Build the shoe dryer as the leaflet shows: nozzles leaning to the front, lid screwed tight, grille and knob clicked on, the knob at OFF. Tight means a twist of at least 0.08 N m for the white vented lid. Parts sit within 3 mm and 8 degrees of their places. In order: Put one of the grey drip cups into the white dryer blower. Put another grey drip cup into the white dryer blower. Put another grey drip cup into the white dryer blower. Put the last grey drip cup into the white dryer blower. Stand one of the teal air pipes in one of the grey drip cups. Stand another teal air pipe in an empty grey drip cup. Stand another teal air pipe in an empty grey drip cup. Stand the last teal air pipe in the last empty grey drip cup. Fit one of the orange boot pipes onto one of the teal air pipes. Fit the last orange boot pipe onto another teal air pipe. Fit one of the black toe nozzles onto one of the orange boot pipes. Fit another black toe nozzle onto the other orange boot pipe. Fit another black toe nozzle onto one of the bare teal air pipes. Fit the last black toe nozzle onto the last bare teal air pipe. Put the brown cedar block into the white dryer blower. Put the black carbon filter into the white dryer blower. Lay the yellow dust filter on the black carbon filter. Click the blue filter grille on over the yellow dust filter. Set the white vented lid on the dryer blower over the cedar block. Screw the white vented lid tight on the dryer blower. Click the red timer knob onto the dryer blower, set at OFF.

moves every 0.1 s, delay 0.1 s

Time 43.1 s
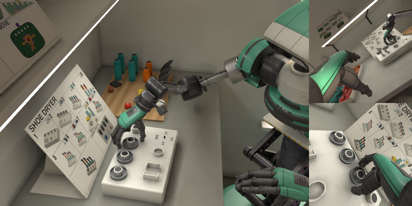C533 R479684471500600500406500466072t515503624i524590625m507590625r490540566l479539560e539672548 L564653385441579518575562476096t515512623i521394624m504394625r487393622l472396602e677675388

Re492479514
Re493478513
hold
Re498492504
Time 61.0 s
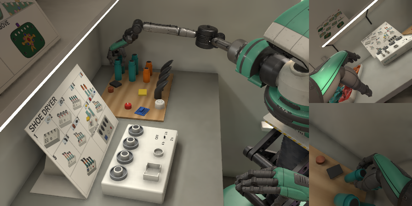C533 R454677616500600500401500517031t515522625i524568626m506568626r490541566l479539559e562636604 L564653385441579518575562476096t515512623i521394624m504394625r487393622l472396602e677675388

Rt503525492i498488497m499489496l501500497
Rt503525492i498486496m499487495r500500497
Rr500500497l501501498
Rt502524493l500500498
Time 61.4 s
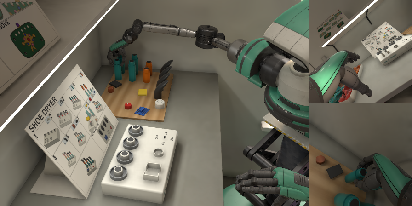C533 R454677616500600500401500517028t515525624i524569625m506568625r490540563l479539557e562636604 L564653385441579518575562476096t515512623i521394624m504394625r487393622l472396602e677675388

Rm500488496r500500497l500500498
R500496500
R499490499r499501497l500501498
R500481495
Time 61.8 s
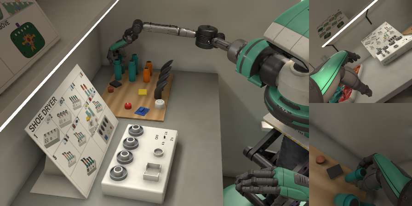C533 R454676616500600500401500517028t515525624i524568625m506568625r491540559l479540554e562636604 L564653385441579518575562476096t515512623i521394624m504394625r487393622l472396602e677675388

R503471489500499500500
R507469478500497500500r500501498l500501498
R511478466500495500500
R514488457500495500500
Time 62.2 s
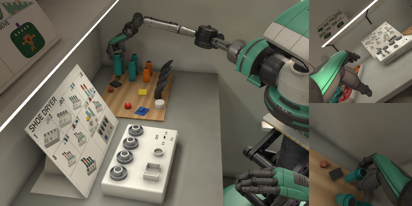C533 R455666611500600500401500515028t515525624i524568625m506568625r490541557l478541552e562635604 L564653385441579518575562476096t515512623i521394624m504394625r487393622l472396602e677675388

R516493453500494500500
R516494452499494500500e510491505
R515494454499494499500e505497503
R515493454499494499500e503498501
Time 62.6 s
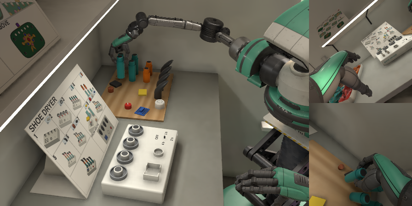C533 R461662593499600501400499507028t515525624i524568625m506568625r490542556l478542551e568628607 L564653385441579518575562476096t515512623i521394624m504394625r487393622l472396602e677675388

R516492454499494500500e502497501
R517496453500494499500
R514490454500494500500
R514493454500494500500
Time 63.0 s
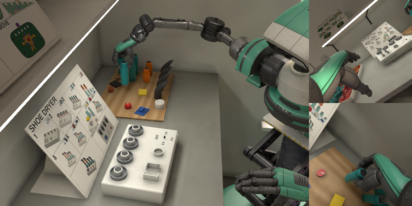C533 R467659573500600500400500498028t515525624i524568625m506568625r490542556l478542551e568628607 L564653385441579518575562476096t515512623i521394624m504394625r487393622l472396602e677675388

R515493454499494500500
R516493453499494500500
R516493453500494499500
R515494453500494499500
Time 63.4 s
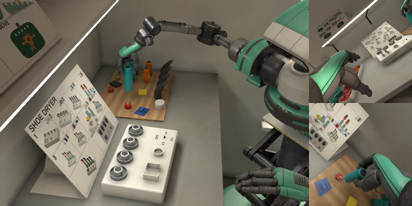C533 R473657553499600500401499490028t515525624i524568625m506568625r490542556l478542551e563633605 L564653385441579518575562476096t515512623i521394624m504394625r487393622l472396602e677675388

R513495453500494500500
R510495453500494500500
R508495452499494500500t501524492r500501500
R505496451499494500500
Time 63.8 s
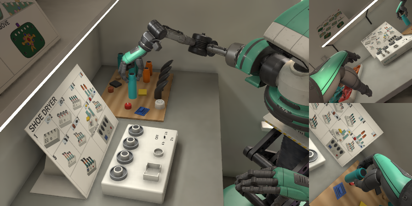C533 R478654533500600500402500481028t515525624i524568625m506568625r490542556l478542551e552645596 L564653385441579518575562476096t515512623i521394624m504394625r487393622l472396602e677675388

R503497451500494500500
R500498451500493500500
R498498451500493500500e480504462
R496499451499494500500
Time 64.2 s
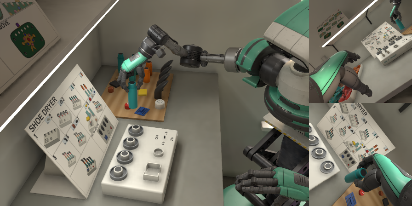C533 R479653513500600500404500472028t515525624i524568625m506568625r490543556l478542551e541651580 L564653385441579518575562476096t515512623i521394624m504394625r487393622l472396602e677675388

R496500452499494500500
R495501452499494500500
R495500452499494501500
R495499451499494501500
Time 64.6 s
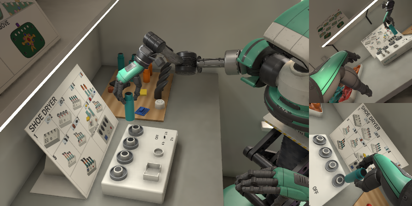C533 R477653492501600499407500464028t514525624i524568625m506568625r490543556l478542551e535652563 L564653385441579518575562476096t515512623i521394624m504394625r487393622l472396602e677675388

R496500451499494500500
R496500451499494500500
R496499452499494501500
R495499453499494501500
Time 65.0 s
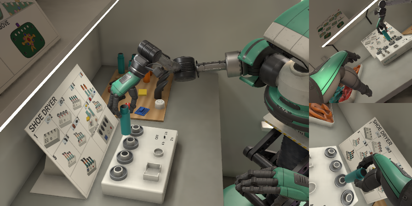C533 R475653471501600499410501456028t514525624i524568625m506568625r490543556l478542551e532650546 L564653385441579518575562476096t515512623i521394624m504394625r487393622l472396602e677675388

R495499454499494501500
R495500455499494501500
R495499455499495501500
R496500459499496501500
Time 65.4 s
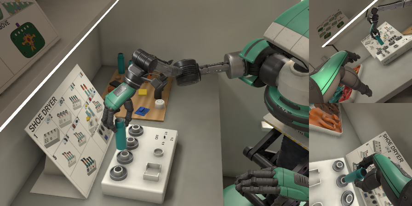C533 R473653452501600498415500448028t514525624i524568625m506568625r490543556l478542551e533644529 L564653385441579518575562476096t515512623i521394624m504394625r487393622l472396602e677675388

R497502464499496501500
R498506474499497500500
R499510485499498500500
R499512494
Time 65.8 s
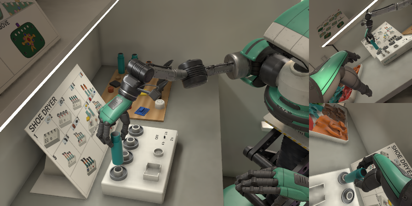C533 R471654436501600498418500443028t514525624i524568625m506568625r490543556l478542551e537638514 L564653385441579518575562476096t515512623i521394624m504394625r487393622l472396602e677675388

R499510499
R499505500
hold
hold
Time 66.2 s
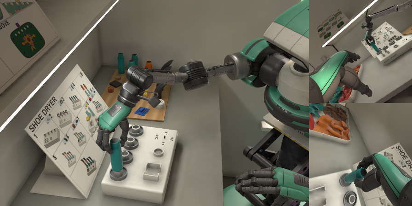C533 R471658435501600498418500442028t514525624i524568625m506568625r490543556l478542551e537640514 L564653385441579518575562476096t515512623i521394624m504394625r487393622l472396602e677675388

hold
R501501501500500501500
R503502500500500502500
R504503500501500502500
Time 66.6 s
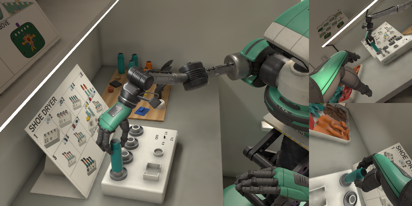C533 R471659435500600498418499442028t514525624i524568625m506568625r490543556l478542551e537640514 L564653385441579518575562476096t515512623i521394624m504394625r487393622l472396602e677675388

R502503500
R500504500
R500504500
R500504500
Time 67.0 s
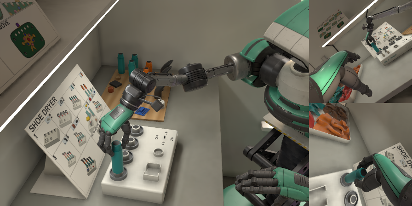C533 R472660434499600499418498442028t514525624i524568625m506568625r490543556l478542551e537642515 L564653385441579518575562476096t515512623i521394624m504394625r487393622l472396602e677675388

R500504501
R500505501e498500504
R501504501
R501503500
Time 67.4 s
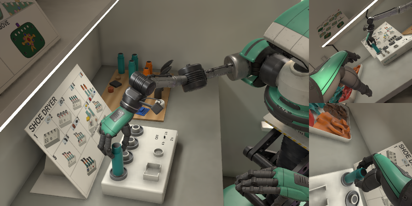C533 R472663435499600499418498442028t514525624i524568625m506568625r490543556l478542551e537643516 L564653385441579518575562476096t515512623i521394624m504394625r487393622l472396602e677675388

R501504500
R500504500
R500504500
R500504500
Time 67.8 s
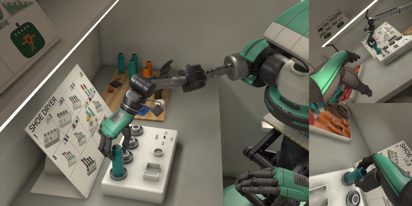C533 R472664434499600499419498442028t514525624i524568625m506568625r490543556l478542551e536644517 L564653385441579518575562476096t515512623i521394624m504394625r487393622l472396602e677675388

hold
hold
hold
R500503500
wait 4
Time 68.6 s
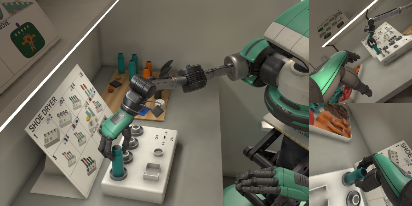C533 R472665434498600498418498442028t514525624i524568625m506568625r490543556l478542551e536644517 L564653385441579518575562476096t515512623i521394624m504394625r487393622l472396602e677675388

R500502500t501512497i499493498m500494498
R501500500t501500500i500499500m500499500
Rt500499500i500501500m500501500
Rt500499500i500502500m500502500
R500501501t500499500i500502500m500502500
Rt500498500i500503500m500503500
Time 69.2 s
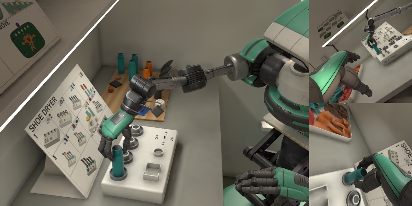C533 R472665434499600498418498442032t514523624i524570625m506569625r490543556l478542551e536644517 L564653385441579518575562476096t515512623i521394624m504394625r487393622l472396602e677675388

Rt500492500i500508500m500509500r500500503l500500502
R500499500t500491500i500509500m500510500r500499504l500499503
Rr500498507l501497504
R500496500l501498505
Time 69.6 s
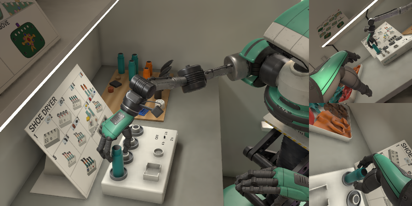C533 R472665435499600499418498442046t514516624i524577625m506578625r490542558l478541553e536645517 L564653385441579518575562476096t515512623i521394624m504394625r487393622l472396602e677675388

R501491500m501500500r500500503l500500503
R502480500r500500502l500500503
R502467499t501500501r500500502
R502463507500501500500l500500502
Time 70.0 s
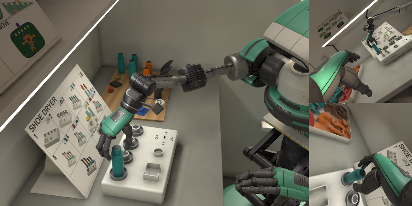C533 R472661435499600498418498442052t514513624i524580625m506580625r490541564l478540557e536643516 L564653385441579518575562476096t515512623i521394624m504394625r487393622l472396602e677675388

R502470523500503500500r500500502
R502483538500505500500l500500501
R503494546500505499500
R504501548501505499500
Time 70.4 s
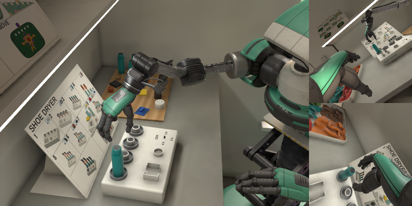C533 R473649443498600498416498445052t515513625i524580625m507580625r490541566l478539559e534639521 L564653384441579518575562476096t515512623i521394624m504394625r487393622l472396602e677675388

R503502549501506499500
R503502550501506499500e495512543
R504503550501506499500e498510543
R505504549501506499500
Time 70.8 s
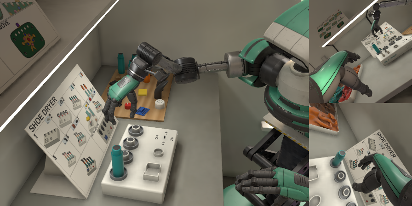C533 R475649463499600498412498452052t515513625i524580625m507580625r490541566l478539560e531646539 L564653385441579518575562476096t515512623i521394624m504394625r487393622l472396602e677675388

R505503548500506499500
R504503549500506499500
R504501549501506499500
R505501549501506499500
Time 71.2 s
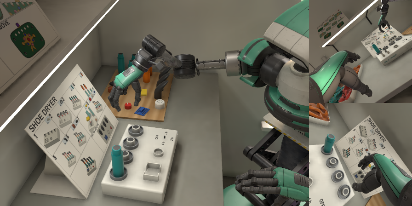C533 R477651483499600498408498460052t515513625i524580625m507580625r490541566l478539560e533650556 L564653385441579518575562476096t515512623i521394624m504394625r487393622l472396602e677675388

R505502548501506499500
R504502548501506499500
R503501549501505499500e516495540
R502501549500505499500
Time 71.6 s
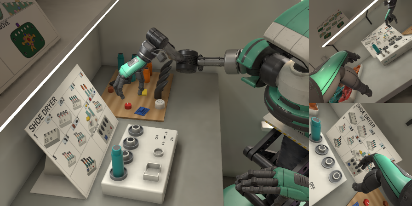C533 R479651503499600499405499469052t515513625i524580625m507580625r490541566l478539560e538652572 L564653385441579518575562476096t515512623i521394624m504394625r487393622l472396602e677675388

R502502548500506499500
R501503547501505499500
R500502547501505500500
R499502548500505500500
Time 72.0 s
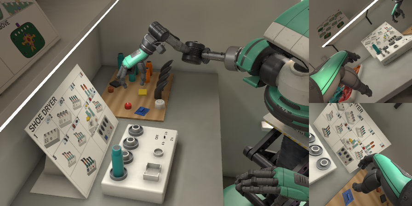C533 R480652524500600500403500476052t515513625i524580625m507580625r490541566l478539560e547648589 L564653385441579518575562476096t515512623i521394624m504394625r487393622l472396602e677675388

R498503548500504500500
R497503547500503500500
R496502547500504500500e537457524
R495502547500504499500
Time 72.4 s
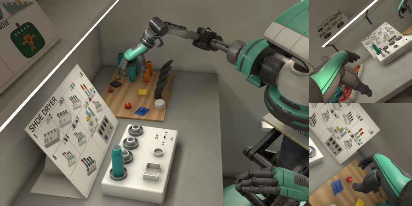C533 R479654544500600500402500482052t515513625i524580625m507580625r490541566l478539560e561635604 L564653385441579518575562476096t515512623i521394624m504394625r487393622l472396602e677675388

R495503546500504499500
R496503546500503500500
R497504546500503501500
R497503547500504501500
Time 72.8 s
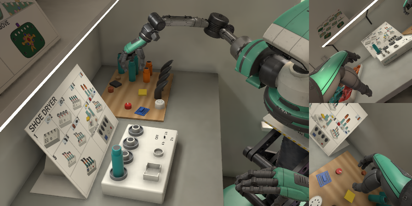C533 R478655563500600500401500487052t515513625i524580625m507580625r490541566l478539560e574623609 L564653385441579518575562476096t515512623i521394624m504394625r487393622l472396602e677676387

R496503547500504500500
R494502548500503500500
R494503547500503500500
R494503548501503500500
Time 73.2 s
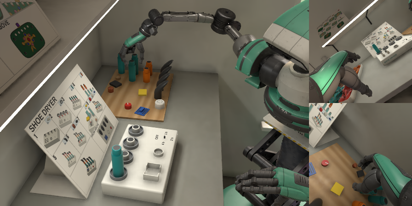C533 R476656583500600499400500492052t515513625i524580625m507580625r490541566l478539560e581619611 L564653385441579518575562476096t515512623i521394624m504394625r487393622l472396602e677676387

R495503549501504500500
R495504547500504500500
R495506542500503500500
R495510533500502500500
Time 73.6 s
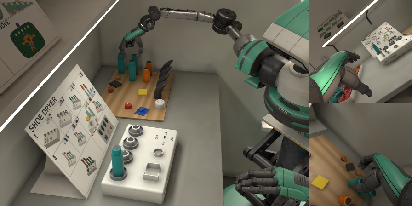C533 R474658603500600500400500497052t515513625i524580625m507580625r490541566l478539560e582620611 L564653385441579518575562476096t515512623i521394624m504394625r487393622l472396602e677676387

R497515521
R498516510501501500500
R499513503
R500507500
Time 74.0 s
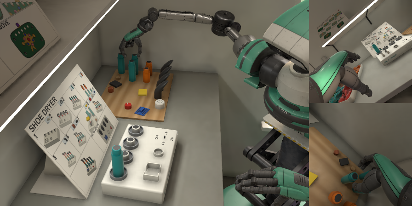C533 R473663613500600499400500499052t515513625i524580625m507580625r490541566l478539560e581622611 L564653385441579518575562476096t515512623i521394624m504394625r487393622l472396602e677676387

R500503500
hold
hold
hold
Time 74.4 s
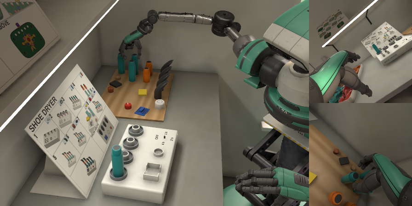C533 R473665614500600500400500499052t515513625i524580625m507580625r490541566l478539560e580622611 L564653385441579518575562476096t515512623i521394624m504394625r487393622l472396602e677676387

R501503499
R501507499
R501511499
R501513499
R500515500
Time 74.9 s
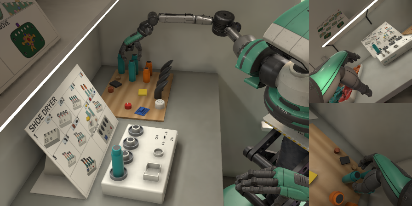C533 R473668613500600500400500499052t515513625i524580625m507580625r490541566l478539560e581622612 L564653385441579518575562476096t515512623i521394624m504394625r487393622l472396602e677676387

R500515500
R500514500
R500511500
R500508500
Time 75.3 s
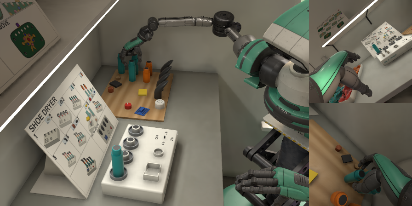C533 R473675613500600500400500499052t515513625i524580625m507580625r490541566l478539560e581623612 L564653385441579518575562476096t515512623i521394624m504394625r487393622l472396602e677676387

R500505500
hold
hold
Rt500502500i500497500m500497500
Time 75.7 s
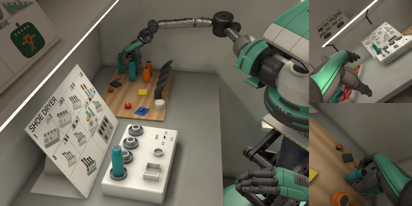C533 R473677613500600500400500499052t515513625i524580625m507580625r490541566l478539560e581623612 L564653385441579518575562476096t515512623i521394624m504394625r487393622l472396602e677676387

Rt500508500i500492500m500491500
Rt500512500i500488500m500488500
Rt500512500i500488500m500488500
Rt500507500i500495500m500494500
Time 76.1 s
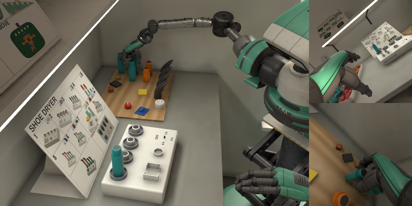C533 R473677613500600500400500499038t515520625i524573625m507572626r490541566l478539560e581623612 L564653385441579518575562476096t515512623i521394624m504394625r487393622l472396602e677676387

Rt500501499m500498499
Rt501511497i499496499m499495498r500500499l501500499
Rt501521494i498491498m499490496r500500497l501500497
Rt502527491i498488496m499487495
